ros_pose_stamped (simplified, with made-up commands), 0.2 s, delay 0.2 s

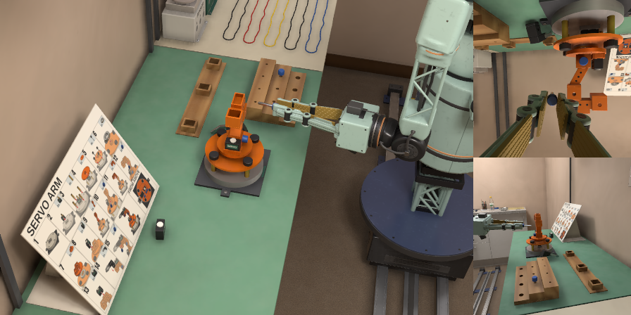R 538 432 191, 98 -19 -7, 19 97 16, 19. Base. Camera 426 1780 1339, 12 -70 -71, -98 -20 4
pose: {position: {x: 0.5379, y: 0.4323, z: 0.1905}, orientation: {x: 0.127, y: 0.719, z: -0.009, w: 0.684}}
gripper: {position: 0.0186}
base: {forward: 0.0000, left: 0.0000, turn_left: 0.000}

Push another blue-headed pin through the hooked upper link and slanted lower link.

pose: {position: {x: 0.5557, y: 0.4694, z: 0.1918}, orientation: {x: 0.004, y: 0.707, z: 0.001, w: 0.707}}
gripper: {position: 0.0128}
base: {forward: 0.0000, left: 0.0002, turn_left: 0.000}
